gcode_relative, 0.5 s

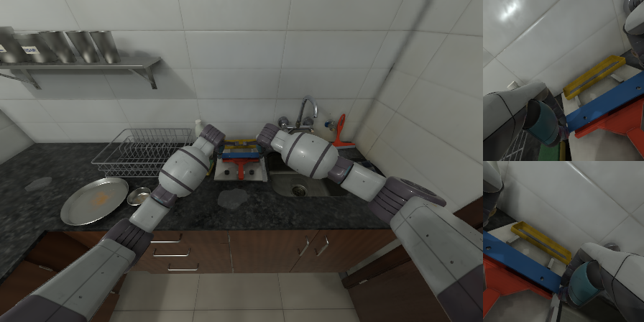R 873 -110 72, 11 -6 -99, 99 -4 11, 0, tips 21 45 153, 24 71 155, 8 54 91. L 866 119 73, 11 6 -99, -99 -10 -12, 0, tips 21 -45 152, 24 -72 155, 8 -54 91. Base. Head 0 42. Camera 180 0 645, 74 0 -67, 0 -100 0

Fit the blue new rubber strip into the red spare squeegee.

T1 G91 G1 X0.3 Y-0.4 Z-11.6
T2 G91 G1 X1.2 Y0.5 Z-11.8 A0.0 B0.0 C0.0 S0.2
